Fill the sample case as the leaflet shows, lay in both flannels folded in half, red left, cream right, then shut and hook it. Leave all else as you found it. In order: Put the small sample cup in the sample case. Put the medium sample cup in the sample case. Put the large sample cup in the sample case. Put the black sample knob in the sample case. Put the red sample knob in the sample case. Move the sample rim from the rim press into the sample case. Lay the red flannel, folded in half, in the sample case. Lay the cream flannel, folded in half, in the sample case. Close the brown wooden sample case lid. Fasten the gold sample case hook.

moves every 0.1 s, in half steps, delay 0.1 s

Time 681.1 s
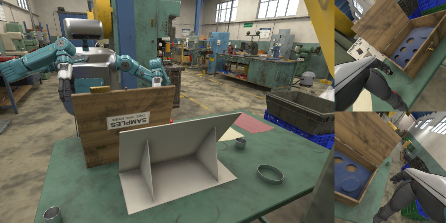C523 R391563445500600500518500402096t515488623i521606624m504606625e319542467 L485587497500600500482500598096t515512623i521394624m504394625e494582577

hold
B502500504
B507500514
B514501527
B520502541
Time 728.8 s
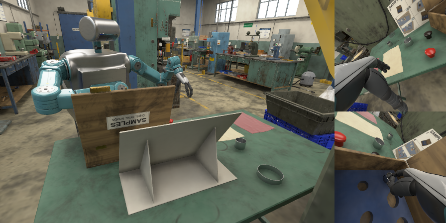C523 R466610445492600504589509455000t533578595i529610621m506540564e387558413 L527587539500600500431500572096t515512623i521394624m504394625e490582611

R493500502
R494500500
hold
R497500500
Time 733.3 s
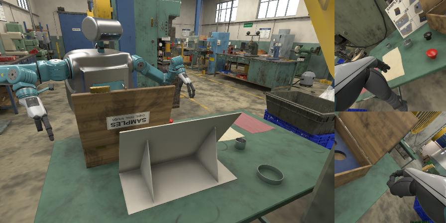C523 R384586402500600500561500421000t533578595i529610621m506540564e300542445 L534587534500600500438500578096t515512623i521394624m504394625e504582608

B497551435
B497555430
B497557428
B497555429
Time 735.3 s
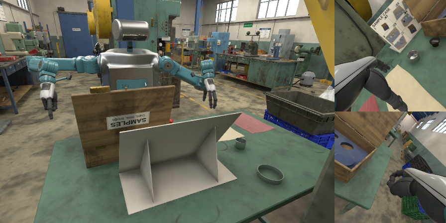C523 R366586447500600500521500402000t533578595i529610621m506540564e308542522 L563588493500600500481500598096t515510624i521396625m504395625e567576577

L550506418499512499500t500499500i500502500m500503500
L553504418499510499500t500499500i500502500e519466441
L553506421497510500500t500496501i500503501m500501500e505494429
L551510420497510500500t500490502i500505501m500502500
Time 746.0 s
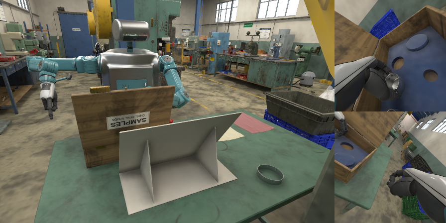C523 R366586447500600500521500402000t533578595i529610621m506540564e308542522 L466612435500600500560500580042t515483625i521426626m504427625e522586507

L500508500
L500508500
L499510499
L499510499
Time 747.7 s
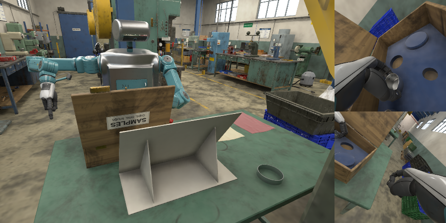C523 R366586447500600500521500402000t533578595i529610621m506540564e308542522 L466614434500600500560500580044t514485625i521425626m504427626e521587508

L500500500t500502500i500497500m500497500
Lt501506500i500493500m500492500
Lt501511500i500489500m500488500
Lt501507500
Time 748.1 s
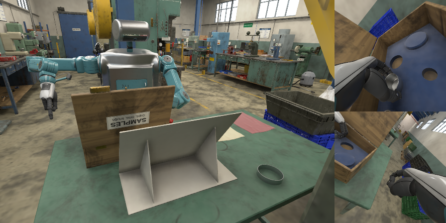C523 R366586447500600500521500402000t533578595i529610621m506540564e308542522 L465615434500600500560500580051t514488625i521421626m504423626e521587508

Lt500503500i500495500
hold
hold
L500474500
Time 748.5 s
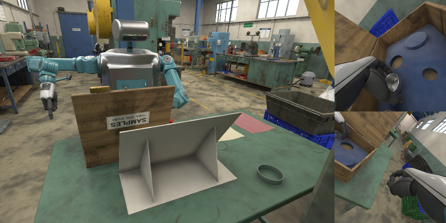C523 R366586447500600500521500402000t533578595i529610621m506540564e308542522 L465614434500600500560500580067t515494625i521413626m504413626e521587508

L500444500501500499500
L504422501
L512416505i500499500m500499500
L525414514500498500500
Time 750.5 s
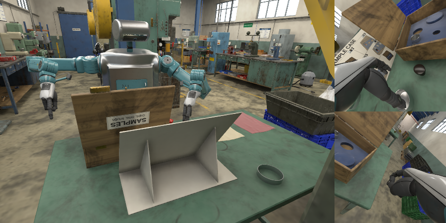C523 R366586447500600500521500402000t533578595i529610621m506540564e308542522 L530596459500600500531500595089t515505625i521401626m504401626e559581539

L536524508501496499500
L520514505
L507506501499498499500
hold
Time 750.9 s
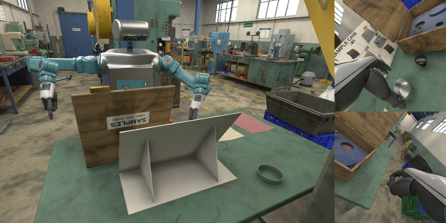C523 R366586447500600500521500402000t533578595i529610621m506540564e308542522 L536600461500600501529499596089t515506625i521401626m504401626e562581545

L500500500
L500502500
L501514501t500497501i500502501m501501500
L503530503t500499500i500501500m501500500
L503542503t500498500i500502500
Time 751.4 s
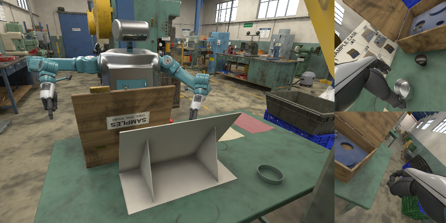C523 R366586447500600500521500402000t533578595i529610621m506540564e308542522 L537601461500600500529500596089t515505625i521401626m504401626e562582546

L503548503t501492501i499505501m500503500
L501544501499500501500t501485502i499509501m500506500
L500538500t500502499i500498499m500500499
L500532500m500498500
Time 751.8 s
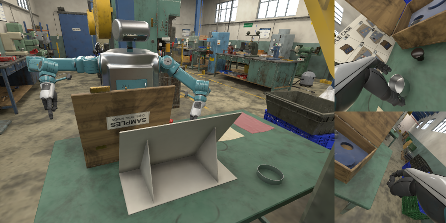C523 R366586447500600500521500402000t533578595i529610621m506540564e308542522 L537611461500600500529500596078t515498626i521407627m504404626e561585549

L500528500
hold
L500506500
hold
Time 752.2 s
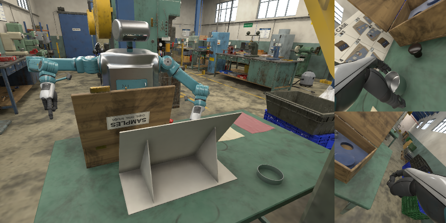C523 R366586447500600500521500402000t533578595i529610621m506540564e308542522 L537616461500600499529501596087t515504624i521402625m504402626e560587551

L500500500
Lt500497500i500504500m500502500
Lt500495500i500506500m500504500
Lt500495500i500506500m500505500
Lt500495500i500506500m500505500
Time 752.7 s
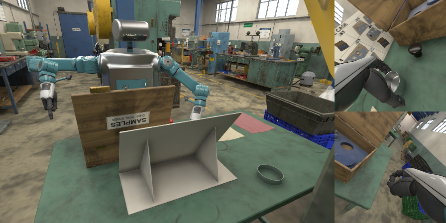C523 R366586447500600500521500402000t533578595i529610621m506540564e308542522 L537616461500600499529501596080t515501624i521406625m504405626e560587551

Lt500495500i500506500m500505500
Lt500495500i500506500m500505500
Lt500495500i500506500m500505500
Lt500495500i500506500m500505500
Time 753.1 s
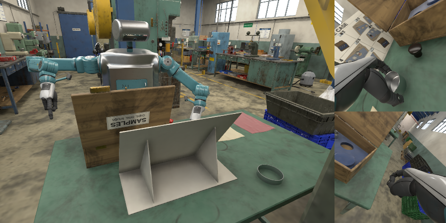C523 R366586447500600500521500402000t533578595i529610621m506540564e308542522 L537616461500600499529501596068t515495624i521413625m504411626e560587551

Lt500495500i500506500m500505500
Lt500495500i500505500m500505500
Lt500495500i500505500m500505500
Lt500501500i500500501m500505500
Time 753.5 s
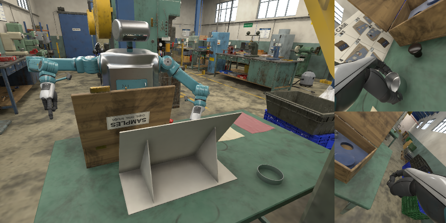C523 R366586447500600500521500402000t533578595i529610621m506540564e308542522 L537616461500600499529501596057t515490624i521419625m505416626e560587551

Lt500501500m500505500
Lm500505500
Lt500492500i500505499m500501499
Lt501484499i500509499m500502499
Lt501478498i500512498m500504499
L500496500t501480498m500506499
L499472501t501480497i499513498m500508499
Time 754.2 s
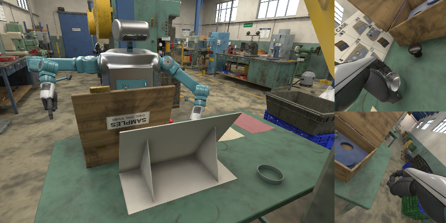C523 R366586447500600500521500402000t533578595i529610621m506540564e308542522 L537616461500600499529501596053t515488624i521420626m505420625e560587551

L497444500
L493422499501502499500
L486412498501506499500
L470410494500508500500
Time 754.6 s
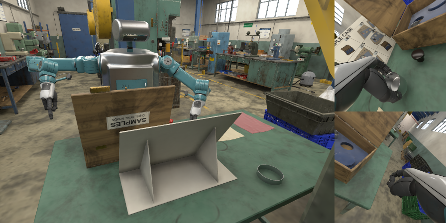C523 R366586447500600500521500402000t533578595i529610621m506540564e308542522 L536606461500600500529500596053t515488624i521420625m504420626e561583548

L453416489501508501500
L437430483501510501500
L423446478500512500500
L414466473500512500500
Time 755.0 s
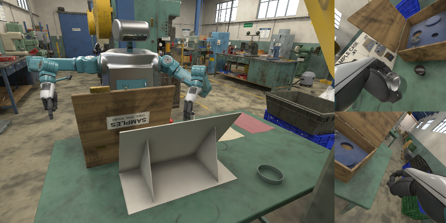C523 R366586447500600500521500402000t533578595i529610621m506540564e308542522 L527589459500600500535500594053t515488624i521420625m504420626e560578536

L409482469500512500500
L407490469499512501500
L407492469499512501500
L408492467499512501500
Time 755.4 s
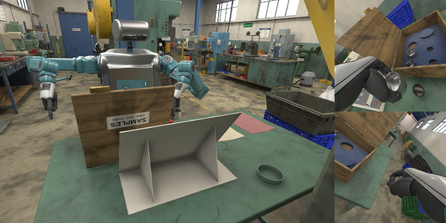C523 R366586447500600500521500402000t533578595i529610621m506540564e308542521 L506583453500600500544500590053t515488624i521420625m504420626e549577519

L408494465500512500500
L409496463500512500500
L410496462499512501500
L412500460499510501500
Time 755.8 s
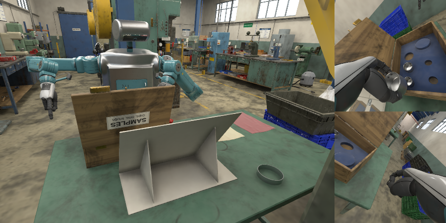C523 R366586447500600500521500402000t533578595i529610621m506540564e308542522 L488582446500600501551499586053t515488624i521420625m504420626e539575510

L409504460500510500500
L410506459499510499500
L414506457497510500500
L417508457499510501500
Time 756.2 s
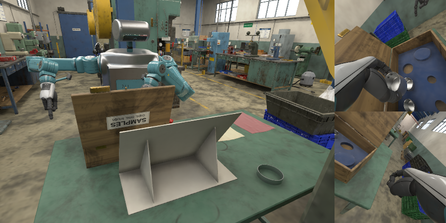C523 R366586447500600500521500402000t533578595i529610621m506540564e308542522 L467583437500600501558499581053t515488624i521420625m504420626e521571499

L419512458499510501500
L430526464
L445538471e460494491
L462542479e480494495
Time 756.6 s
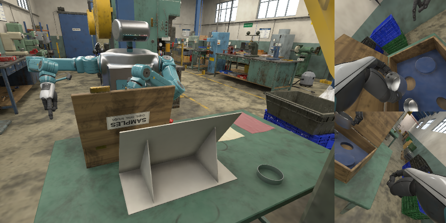C523 R366586447500600500521500402000t533578595i529610621m506540564e308542522 L452586429500600501563500578053t515488624i521420625m504420626e510568495

L475534483e490492496
L487520491e497496497
hold
hold
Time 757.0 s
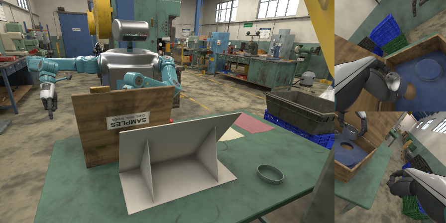C523 R366586447500600500521500402000t533578595i529610621m506540564e308542522 L446593426500600500563500578053t515488624i521420625m504420626e507567494

hold
L500514500e507498501
L500528500e511500502
L501538499e509508505
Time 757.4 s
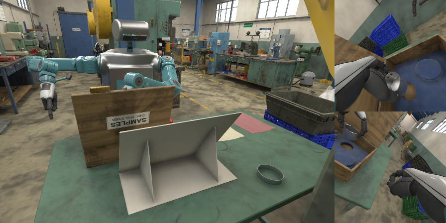C523 R366586447500600500521500402000t533578595i529610621m506540564e308542522 L446595426500600500563500578053t515488624i521420625m504420626e508567494

L501540499
L500538500
L500534500
L500528500
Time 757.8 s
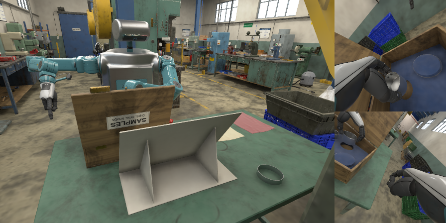C523 R366586447500600500521500402000t533578595i529610621m506540564e308542522 L446603426500600500563500578053t515488624i521420625m504420626e509569495

L500522500
L499512501
hold
L500500500
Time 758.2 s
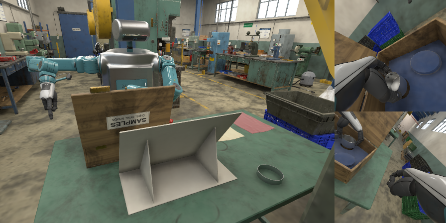C523 R366586447500600500521500402000t533578595i529610621m506540564e308542522 L446607426500600500563500578053t515488624i521420625m504420626e508572496

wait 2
L501502501
L501506501
L501510501
L500510500
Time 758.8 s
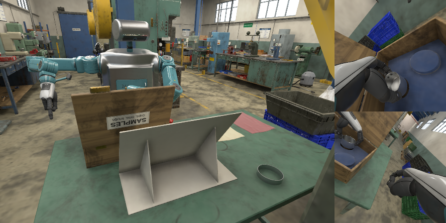C523 R366586447500600500521500402000t533578595i529610621m506540564e308542522 L446608426500600500563500578053t515488624i521420625m504420626e509572497

L500508500
L499508501
L500510503
L501510501
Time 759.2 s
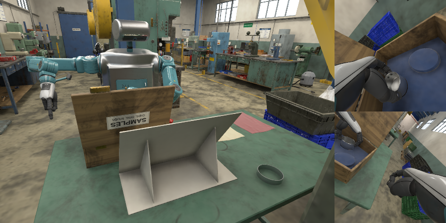C523 R366586447500600500521500402000t533578595i529610621m506540564e308542522 L446610426500600500563500578053t515488624i521420625m504420626e509573497

L500510500
L500508500
L500508500
L500508500
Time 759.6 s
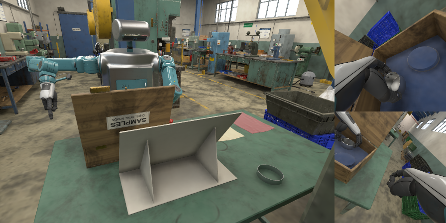C523 R366586447500600500521500402000t533578595i529610621m506540564e308542522 L446613426500600500563500578053t515488624i521420625m504420626e509575497

L500508500
L500506500499500499500
L500508500
L500510500
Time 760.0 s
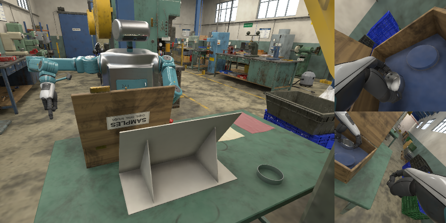C523 R366586447500600500521500402000t533578595i529610621m506540564e308542522 L446614426500600499563500578053t515488624i521421625m504420626e508575498

L503510500
L500500500
hold
hold
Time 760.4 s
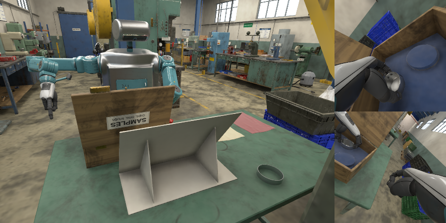C523 R366586447500600500521500402000t533578595i529610621m506540564e308542522 L446614426500600499563501578053t515488624i521421625m504421625e508575498

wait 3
L503502500t500490499i500506499m500503499
Lt500499500i500500501m500501500
Lt500501500i500499500m500499500
Lt500502500i500499500m500498500
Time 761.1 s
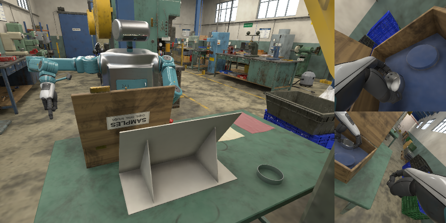C523 R366586447500600500521500402000t533578595i529610621m506540564e308542522 L446614426500600499563500578056t515490624i521419626m504419626e508575498

Lt500502500i500498500m500498500
L500500500t500503500i500498500m500497500
Lt500507500i500491500m500491500
Lt500507500i500491500m500491500
hold
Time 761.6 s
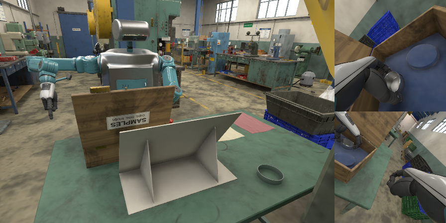C523 R366586447500600500521500402000t533578595i529610621m506540564e308542522 L447614426500600499563500578066t515495624i521413626m504413626e509575498

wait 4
Lt500499500
hold
hold
L500474500
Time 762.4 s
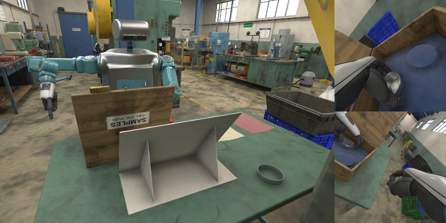C523 R366586447500600500521500402000t533578595i529610621m506540564e308542522 L446614426500600499563500578074t515498624i521409626m504409625e508575498

L501444501501498501500
L506422505501496501500
L510416512500492500500
L521416519500490500500
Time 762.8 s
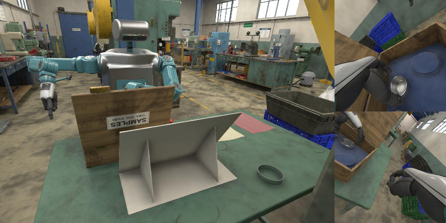C523 R366586447500600500521500402000t533578595i529610621m506540564e308542522 L447602427500600500561500579074t515498624i521409626m504409625e510571496

L532426527500486500500i500501500
L544452532503480500500
L553476534501472499500t500499500m500501500
L564490539500470500500t501495501
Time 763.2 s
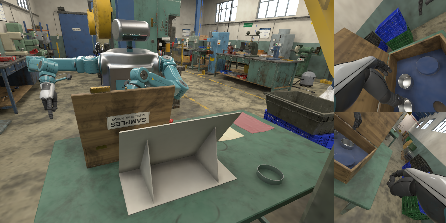C523 R366586447500600500521500402000t533578595i529610621m506540564e308542522 L456588434500600500548501588073t515498624i521409626m504409625e519568497

L573492545500470500500t500498500e564512528
L580496549503470500500t500496500i500501500m500501500e565508532
L584496547503470500500t500493500i500504500m500503500
L586496546501470499500t501500500i500499500m500501500
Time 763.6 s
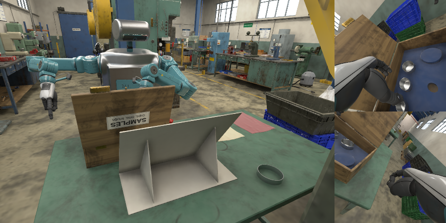C523 R366586447500600500521500402000t533578595i529610621m506540564e308542522 L470587442499600499530501596069t515494624i521410626m504410625e530570502

L586496546501470499500t500502500i500501500m500501500
L584500544503470500500
L581504542503470500500t500502500m500501500
L577520540501472499500t500497500i500499500
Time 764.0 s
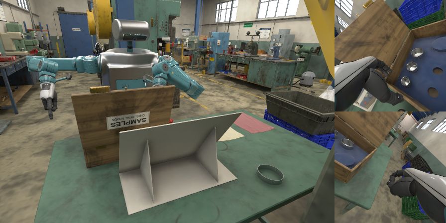C523 R366586447500600500521500402000t533578595i529610621m506540564e308542522 L488586452499600499508501600068t515494625i521411626m504411625e542572511

L571540538501476499500t500492500i500502500m500502500
L558550528500480500500t500499500i500499500m500501500
L545552522500484500500t500502500i500502500
L532546516501488499500
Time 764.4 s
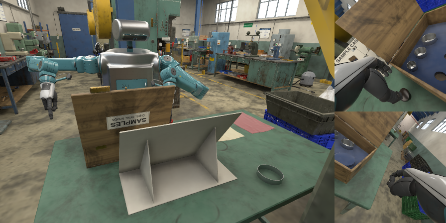C523 R366586447500600500521500402000t533578595i529610621m506540564e308542522 L502595458500600499491501600063t515490625i521412626m504413625e552576523

L522536512501492499500
L513522506500494500500
hold
hold
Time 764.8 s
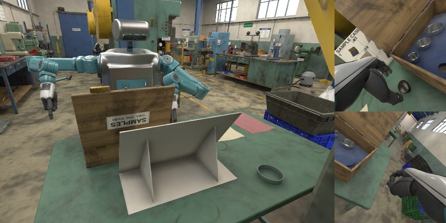C523 R366586447500600500521500402000t533578595i529610621m506540564e308542522 L506601461500600499485501599065t515493625i521413626m504413625e555579529

hold
L499514499t500499500m500501500
L496530499501502499500t500495500i500502500m500502500
L496542499t500499500i500499500m500501500e500510508
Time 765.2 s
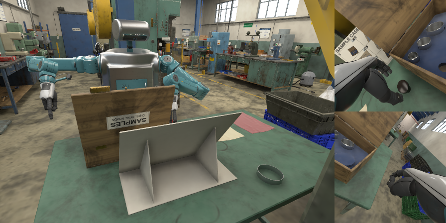C523 R366586447500600500521500402000t533578595i529610621m506540564e308542522 L506603460500600499485501599065t515493625i521413626m504413626e555580530

L497544497t500494500i500504500m500503500
L499542499t500502500i500500499m500499500
L500538500m500499500
L500532500i500498500
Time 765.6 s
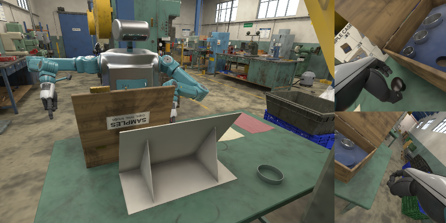C523 R366586447500600500521500402000t533578595i529610621m506540564e308542522 L506612460501600500486500599060t515490625i521415625m504415626e554582531

L503524500
L500514500
hold
L500500500
